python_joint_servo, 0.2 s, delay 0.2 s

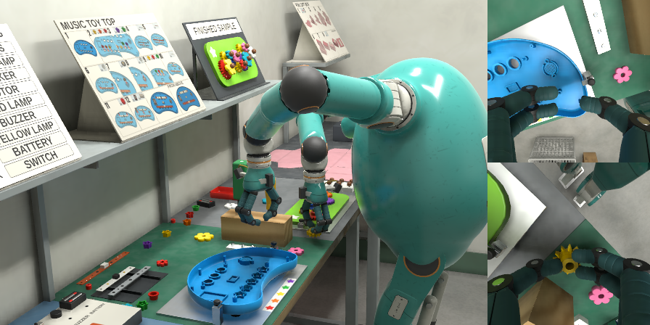R joints 87 3 -90 99 73 -79 -26, 225 134 30, 0 0 -100, -78 63 0, 12, tips 0 -16 129, 12 12 131, -12 15 131. L joints 81 103 -94 136 -94 64 -60, 281 361 123, 0 0 -100, -35 -94 0, 25, tips 0 21 130, 12 -20 131, -12 -20 130. Torso joints 485. Base. Camera -389 1736 677, 45 -86 -25, -89 -45 -3
right.servo_j([1.521, 0.060, -1.564, 1.735, 1.281, -1.377, -0.450])
right.gripper.move(0.012)
right.move_thumb(0.000, -0.016, 0.129)
right.move_index(0.012, 0.012, 0.131)
right.move_middle(-0.012, 0.015, 0.131)
left.servo_j([1.421, 1.798, -1.639, 2.370, -1.642, 1.114, -1.054])
left.gripper.move(0.025)
left.move_thumb(0.000, 0.021, 0.130)
left.move_index(0.012, -0.020, 0.131)
left.move_middle(-0.012, -0.020, 0.130)
torso.move(0.485)
base.move(0.000, 0.000, 0.000)

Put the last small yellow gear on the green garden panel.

right.servo_j([1.532, 0.392, -1.572, 2.067, 1.292, -1.370, -0.570])
right.gripper.move(0.000)
right.move_thumb(0.000, -0.011, 0.127)
right.move_index(0.012, 0.008, 0.129)
right.move_middle(-0.012, 0.009, 0.128)
left.servo_j([1.421, 1.800, -1.639, 2.371, -1.641, 1.113, -1.054])
left.move_thumb(0.000, 0.022, 0.130)
left.move_middle(-0.012, -0.020, 0.131)
